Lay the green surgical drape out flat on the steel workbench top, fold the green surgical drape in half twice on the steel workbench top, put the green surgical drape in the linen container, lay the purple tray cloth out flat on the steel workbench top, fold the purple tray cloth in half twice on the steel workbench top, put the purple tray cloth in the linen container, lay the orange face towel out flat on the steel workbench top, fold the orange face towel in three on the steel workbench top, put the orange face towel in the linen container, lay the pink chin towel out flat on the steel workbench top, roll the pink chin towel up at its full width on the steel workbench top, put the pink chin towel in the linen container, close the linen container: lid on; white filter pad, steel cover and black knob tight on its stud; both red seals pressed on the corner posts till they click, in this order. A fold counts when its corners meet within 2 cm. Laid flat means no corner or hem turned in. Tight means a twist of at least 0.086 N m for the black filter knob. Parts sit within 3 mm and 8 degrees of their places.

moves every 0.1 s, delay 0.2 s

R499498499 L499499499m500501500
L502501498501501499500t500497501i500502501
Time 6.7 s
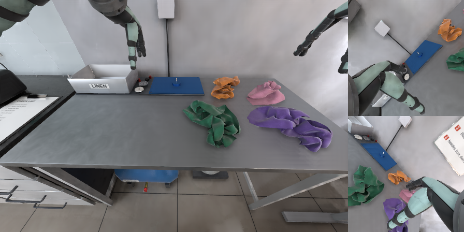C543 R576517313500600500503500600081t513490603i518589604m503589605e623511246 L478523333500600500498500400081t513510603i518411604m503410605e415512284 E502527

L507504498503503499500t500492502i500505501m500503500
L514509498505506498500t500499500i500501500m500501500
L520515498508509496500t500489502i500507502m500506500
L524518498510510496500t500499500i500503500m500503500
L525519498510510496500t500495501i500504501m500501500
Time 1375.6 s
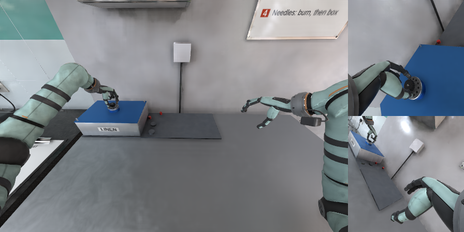C537 R573562334475595521462471588062t513502605i518577605m503577605e610590269 L423575377500600500473500404016t506479605i519440605m506463558e400557288 E501527

Li497500500
Lt505501499i495501500
L500499498t502504499i497498500
hold
hold
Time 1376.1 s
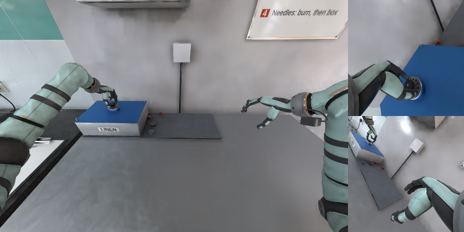C537 R573562334475595521462471588062t513502605i518577605m503577605e610590269 L423575377500600500473500404017t512481605i513440606m506464562e400557288 E501527

L500499499t500501500
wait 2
L500499498
hold
L500499499
L500500499
hold
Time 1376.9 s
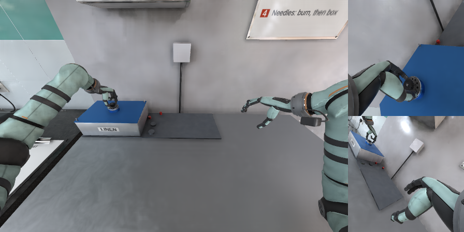C537 R573562334475595521462471588062t513502605i518577605m503577605e610590269 L423575377500600500473500404021t512485605i512438606m506464562e399558288 E501527

hold
L500499498
hold
L500499499
L500499499
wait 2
L500498498
L500497498
L500496499
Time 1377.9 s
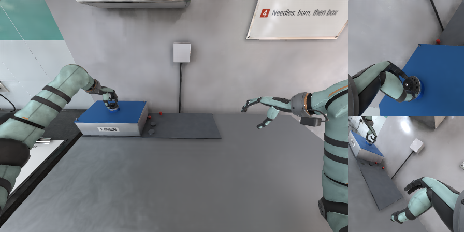C537 R573562334475595521462471588062t513502605i518577605m503577605e610590269 L423576377500600500473500404021t512484605i512437606m506464562e399558288 E501527

L500496499
hold
L500496498
hold
hold
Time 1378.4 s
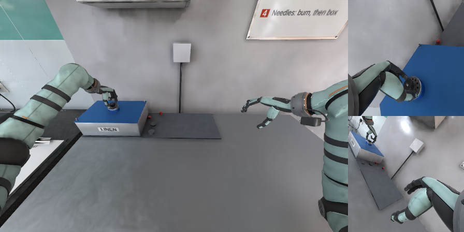C537 R573562334475595521462471588062t513502605i518577605m503577605e610590269 L423575377500600500473500404021t512484605i512437606m506464562e399558288 E501527

hold
Lt500494500i500506500
hold
Li500506500
Lt500495500i500507500
Lt500496500i500502500
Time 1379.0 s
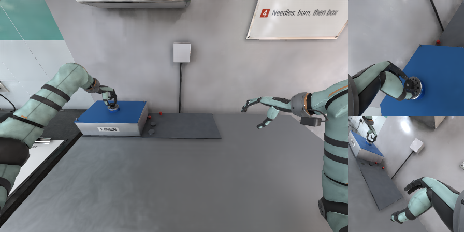C537 R573562334475595521462471588062t513502605i518577605m503577605e610590269 L423575377500600500473500404015t512480605i512442606m506464562e399557288 E501527

Lt500499500i500504499
Lt501495499i502508498m500500499
Lt501490497i502513496m500500497
Lt501488497i502515496
Lm500500497
Lt501488497i502514496m500500497
hold
Lm500500497
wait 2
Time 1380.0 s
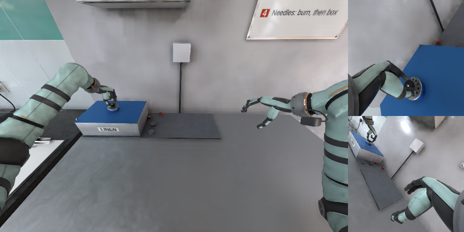C537 R573562334475595521462471588062t513502605i518577605m503577605e610590269 L423575377500600500473500404011t513478605i513445605m506464557e399557288 E501527

Lm500500498
hold
hold
Lm500499498
hold
hold
hold
L500498499
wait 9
Lt500494498i501507498
Lt500501500i500501500
Li500499500
Lt500501500i500498500
Lt500502500i500498500
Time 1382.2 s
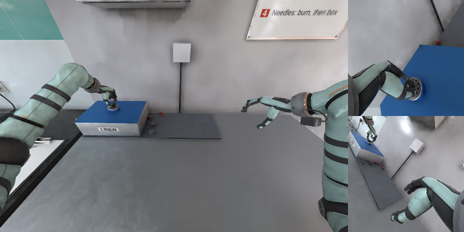C537 R573562334475595521462471588062t513502605i518577605m503577605e610590269 L423575377500600500473500404014t514480605i513444606m506463553e399557288 E501527

Lt500503500i500497500
hold
Lt500501500m500500502
Lt499499500m500500505
Lm500502506
Lm500501506
Lm499500505
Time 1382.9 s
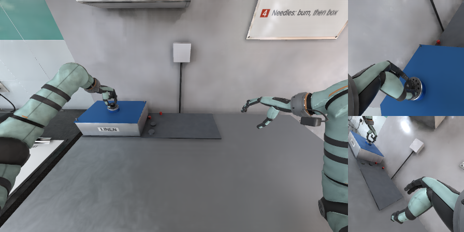C537 R573562334475595521462471588062t513502605i518577605m503577605e610590269 L423575377500600500473500404017t513482605i512441606m506463556e400557288 E501527

hold
Lm500500502
hold
Lm500500501
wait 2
L500499498500493500500
L500499498500481500500
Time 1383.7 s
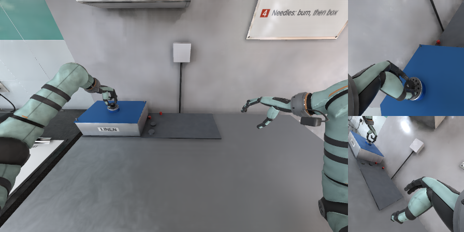C537 R573562334475595521462471588062t513502605i518577605m503577605e610590269 L423575377500600500473500404016t513481605i513440606m505464562e400557288 E501527

L501498499500473500500
L501498499500470500500
L500498498500469500500
L500498499500470500500
L500498499500470500500
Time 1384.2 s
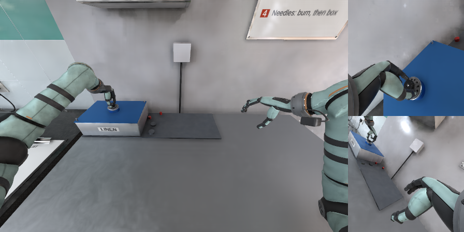C537 R573562334475595521462471588062t513502605i518577605m503577605e610590269 L423575376500600500509500400016t513481605i513440606m505464562e400556288 E501527

L500498499500470500500
L501498498500470500500
L501498498500477500500
L500498499500489501500
hold
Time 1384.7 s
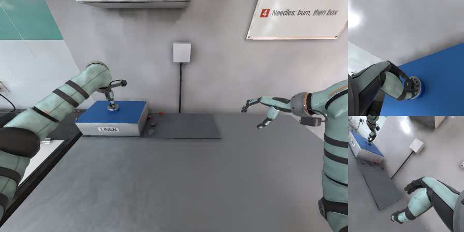C537 R573562334475595521462471588062t513502605i518577605m503577605e610590269 L424575376501600500566499425017t513481605i513440606m505464562e408552294 E501527

Li500502499
hold
hold
L500499498
hold
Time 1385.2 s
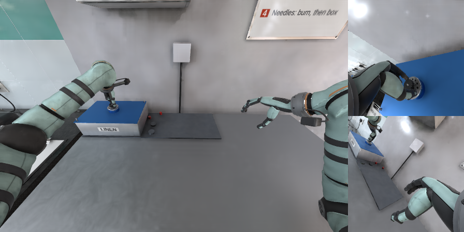C537 R573562334475595521462471588062t513502605i518577605m503577605e610590269 L424575376500600500570500428016t513481605i513441605m505464562e409552294 E501527

hold
Lt500496500i500499500
Lt500494500
L500498498
Lt500495500i500499500
Lt500495500
Lt500496499i500503500
Lt500495498i500506499m500500498
Lm500500497
Lt500494498i500506499
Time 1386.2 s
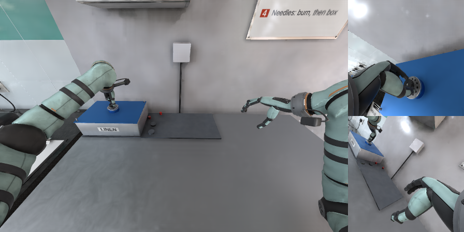C537 R573562334475595521462471588062t513502605i518577605m503577605e610590269 L424575376500600500570500428010t513475605i513440605m505464561e409552294 E501527

Lm500500497
Lm500500497
hold
hold
hold
Lm500499499
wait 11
L499498498500503500500
L499498498500509500500
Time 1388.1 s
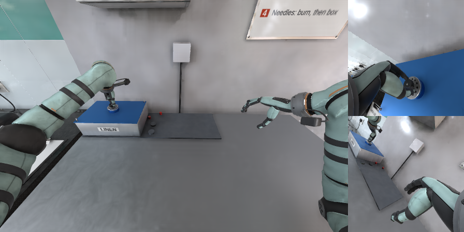C537 R573562334475595521462471588062t513502605i518577605m503577605e610590269 L424575376500600500569500428011t513475604i513441605m505462556e409552294 E501527

L500498498500514500500
L500498498500515499500t500493498i501506499m500500499
L499498498500515499500t499492498i501507499m500500498
L499498498500515500500t499491498i501508499
L500499498500515500500t498489497i501509498m500500498
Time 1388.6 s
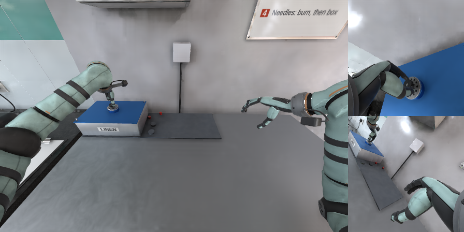C537 R573562334475595521462471588062t513502605i518577605m503577605e610590269 L424575376500600500556500417010t514474604i512441605m505462556e405553292 E501527

L500499498501515500500t498489497i501510498
L499498499501516500500t498489496i502511497
L499498499500516500500
L499499498500515499500t496489496
L499499498500515499500
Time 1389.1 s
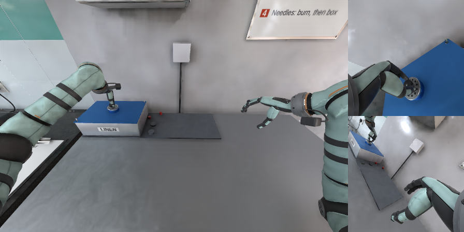C537 R573562334475595521462471588062t513502605i518577605m503577605e610590269 L424575376500600500529501404008t516473604i512443605m505462553e401555290 E501527

L498498498500513500500
L499498498500509500500
L499498499500506500500i501506498
L498498499500505500500
L499498498500505500500i501505499
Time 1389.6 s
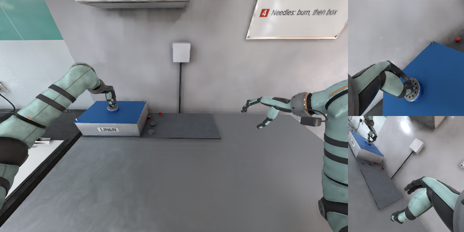C537 R573562334475594521462471588062t513502605i518577605m503577605e610590269 L424575376500600500505500400004t515471603i513446604m505463553e399556288 E501527

L500499498500505500500t496491497
L499499498500505500500t496491497i501506499
L498498499500505500500t496491497
L499498499500505500500t499491497i500507498
L500498498500507500500
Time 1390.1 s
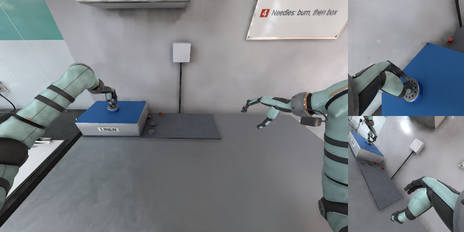C537 R573562334475595521462471588062t513502605i518577605m503577605e610590269 L425575376500600500495500400003t515470603i514447604m505463553e399557288 E501527

L499498497500511500500t500491497i500506498
L499499498500514500500t499493498
L500499499500512500500
hold
Li500504499
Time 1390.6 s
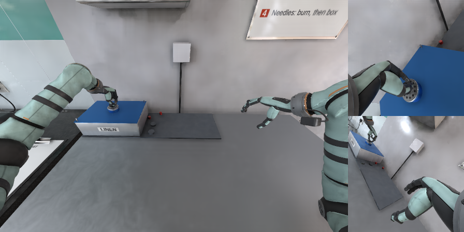C537 R573562334475595521462471588062t513502605i518577605m503577605e610590269 L425575376500600501476500403000t515464602i514452603m505463553e399558288 E501527

Lt498495499
L499498499t499495499
L499499499t499497499i501502499
Lt498506501i500496501m500499503
Lt498515502i499490502m500501508
Lt497517502i498488502m500500506
Lt497517502i499491502
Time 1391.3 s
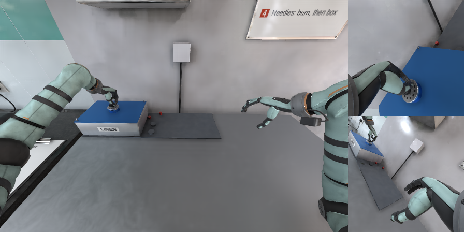C537 R573562334475595521462471588062t513502605i518577605m503577605e610590269 L425575376499600501473500404000t515463602i514452603m505462554e399558288 E501527

L500498498t498511501m500500502
Lt500504500m500500502
Lt500499500
Lt500498500m500500502
hold
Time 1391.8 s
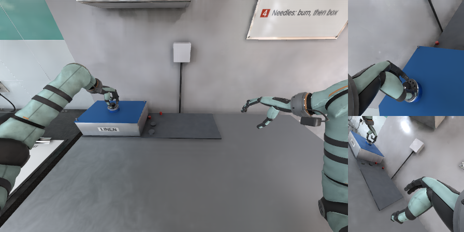C537 R573562334475595521462471588062t513502605i518577605m503577605e610590269 L425575376500600500473500404018t512483605i513440606m505463561e399558288 E501527

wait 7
L500498498500493500500
L498499497500481500500
L497498497500473500500
L498498496500470500500
L499498496500470500500
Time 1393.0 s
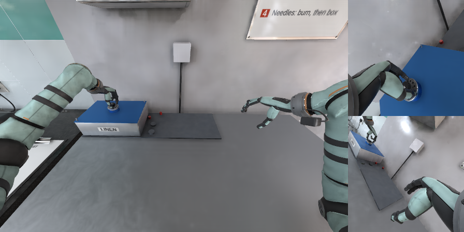C537 R573562334475595521462471588062t513502605i518577605m503577605e610590269 L425575375500600500492500400016t513481605i513440606m505463562e399557287 E501527

L498499496500470501500i499502499
L498498497500470501500i499503499
L496498496500469500500
L494499496500469500500i498505499
L498498497500512500500i498505499
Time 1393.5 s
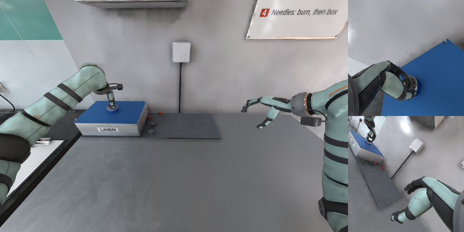C537 R573563334475595520462471588062t513502605i518577605m503577605e609590269 L425575374499600500542500409018t513481605i514438606m505463562e401554290 E501527

L499498497i498505499
Li499505499
hold
hold
L499498498500502500500t500506500i498498500
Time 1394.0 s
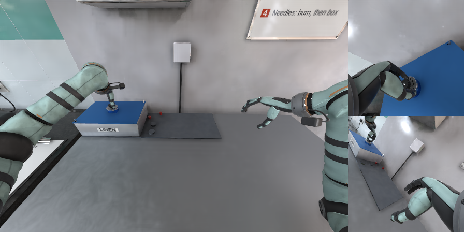C537 R573562334475595521462471588062t513502605i518577605m503577605e611590269 L426575374500600500543500410017t513481605i513439605m505463562e402554290 E501527

L499498497500504500500t500510500i499492500
L499498497500504500500i499491500
L499498498500504500500i499491500
L499499499500504500500i500495500
L500499499500504500500i501499500
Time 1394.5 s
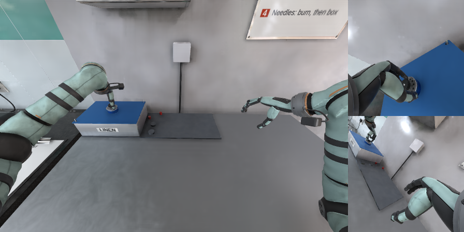C537 R573562334475595521462471588062t513502605i518577605m503577605e610590269 L425575374499600500539500408029t512489605i511433605m505463562e401554290 E501527

L500499499500504500500
L500498499500504500500i501501500
L500498498500504499500
hold
L500499499500501500500
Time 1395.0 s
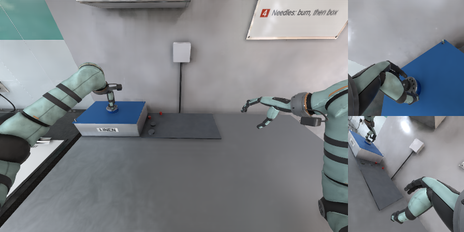C537 R573562334475595521462471588062t513502605i518577605m503577605e610590269 L425575374499600500532500405031t512491605i512430605m505463562e400555289 E501527

hold
hold
hold
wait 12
L499498498500495500500
L499498498500487500500
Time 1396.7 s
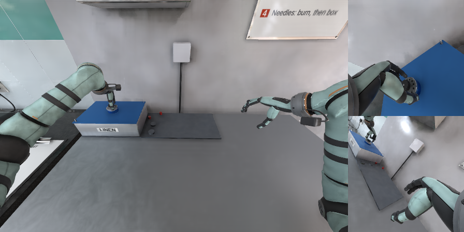C537 R573562334475595521462471588062t513502605i518577605m503577605e610590269 L425575374500600500530500405031t512491605i512430605m505463562e400555289 E501527

L499499498500482500500
L498498498500480500500
L498498498500480500500
L499498499500480500500
L499499498500484501500
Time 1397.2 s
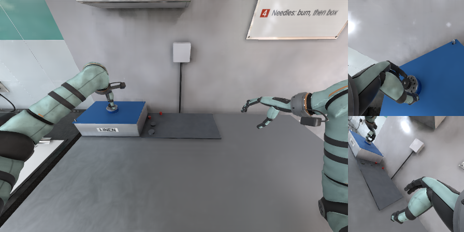C537 R573562334475595521462471588062t513502605i518577605m503577605e610590269 L424575374500600499553500415031t512491605i512430605m505463562e403554291 E501527

L500498498
hold
L499498498500500500500
hold
hold
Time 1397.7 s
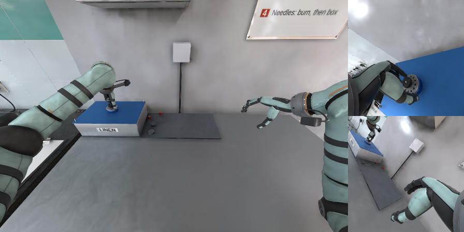C537 R573562334475595521462471588062t513502605i518577605m503577605e610590269 L424575374500600500570500428032t513491605i512430605m505463562e407552293 E501527

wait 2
Lt500495500i500505500
hold
Li501500500
Lt500496500i500499500
Lt500496500
Lt500496500
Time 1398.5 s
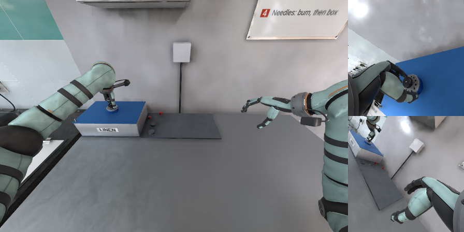C537 R573562334475595521462471588062t513502605i518577605m503577605e610590269 L424575374500600499570500428026t513485605i513431605m505463562e407552293 E501527

Lt500496500
Lt500496500
Lt500496500
Lt500496500
Lt500496500
Lt500496500
Lt500496500
Lt500496500
hold
Lt499496500
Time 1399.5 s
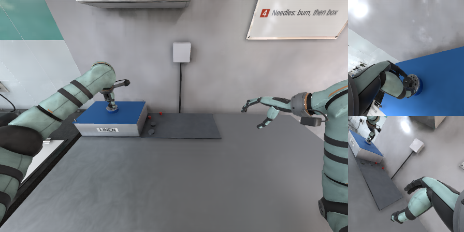C537 R573562334475595521462471588062t513502605i518577605m503577605e610590269 L424575374500600499570500428016t513475605i512430605m505463562e407552293 E501527

Lt499496500
Lt500496500
Lt500496500
Lt500496500
Lt500496500
Lt500495500
